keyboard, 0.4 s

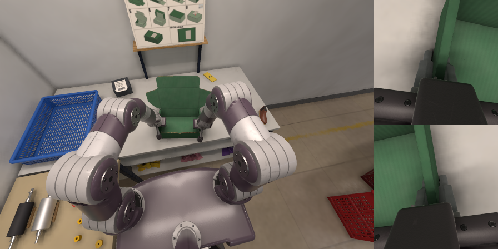R 83 726 455, -2 90 43, 100 1 2, 13. L -168 728 468, -2 91 42, 100 1 3, 14. Base. Head -11 57. Camera 751, 0 84 54, 100 0 0

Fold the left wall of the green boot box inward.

R> z15 L> d1 r2 z14
